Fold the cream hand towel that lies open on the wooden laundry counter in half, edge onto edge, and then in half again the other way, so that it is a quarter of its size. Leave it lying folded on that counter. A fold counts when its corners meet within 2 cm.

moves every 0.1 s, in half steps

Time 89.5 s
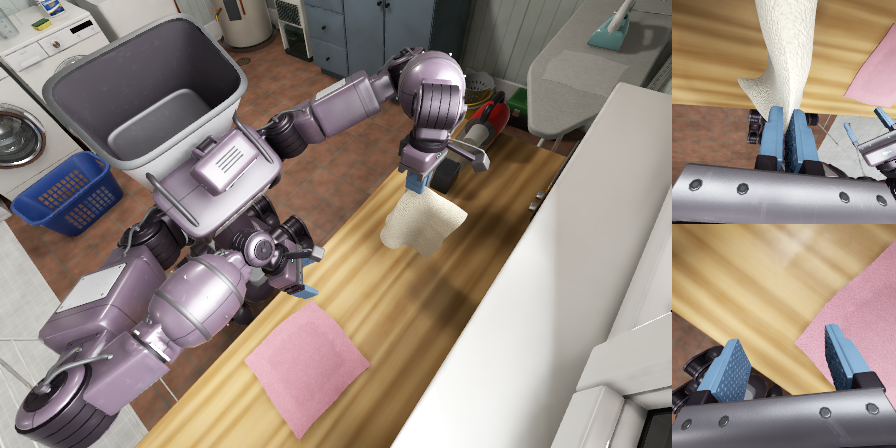C556 R465675331549587503508499400073e389624262 L525635362491599490436486424007e533624446

R511494506501498496503 L501500498502494501500
R523486510503496492505 L501500498503488505500
R533480513503494490500 L504500498505480509500
R540476517503494487504 L505500497506474512500
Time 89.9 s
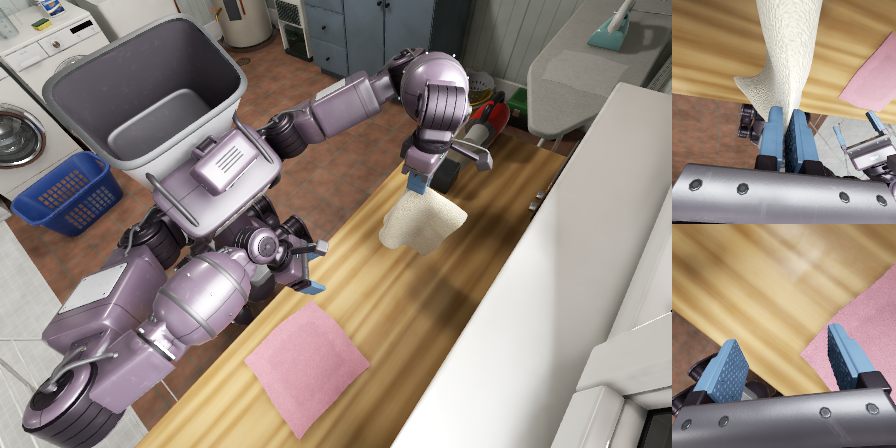C556 R471672333554584506511500401080e392624262 L526635361487599491446486417007e533624445

R548474520504492482500 L505500497506472515500
R551472522504492482500e528496509 L505500497507470513500
R552470521504492482500e529492512 L504498495509468515500
R551468522504492482505 L504498495508468516500e498496499
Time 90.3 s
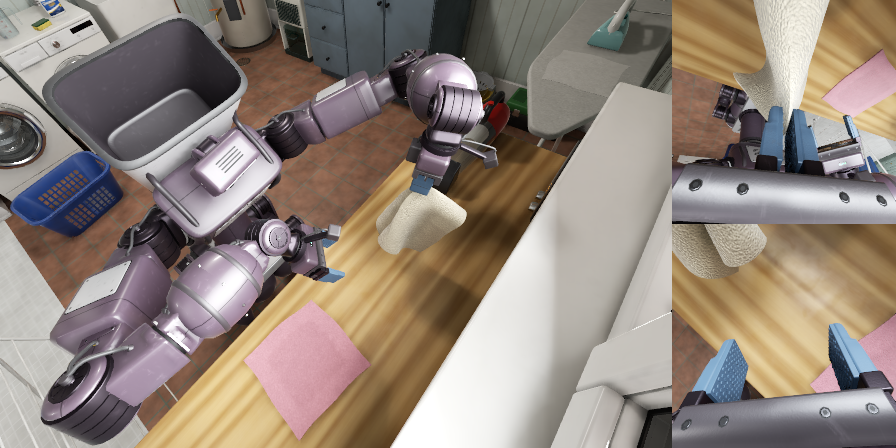C556 R482665338564576512517501402085e398623264 L527635360477597493468486406007e533624444

R551468522504492482500 L505500497506468515500
R551468522504492482500 L505498497507468513500
R550470521504492482500 L505498497509468515500
R550470521505492481504 L505500494508470516500
